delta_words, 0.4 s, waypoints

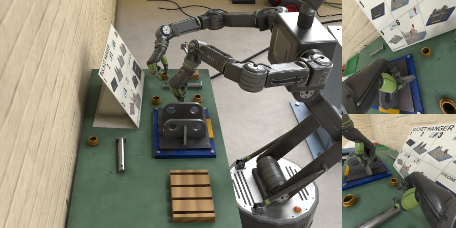R 3 1151 1763, 33 79 -51, -68 -17 -71, 14, tips 15 26 124, 15 68 125, 7 44 75, -10 40 66, -21 39 60. L 78 1121 1573, 20 98 -1, 89 -18 43, 0, tips 17 -36 124, 17 -56 125, 6 -45 63, -10 -43 56, -22 -42 51. Base. Camera 2072, 2 61 79, 100 -3 0

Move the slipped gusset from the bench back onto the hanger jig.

R right 1 cw 1 open 1t500500501i500500500m500500500r500500499l500500500 L near 22 tipnear 6 cw 14 tipleft 6 open 1t500487496i502514494m500500501r500500500l500500500 B500500500
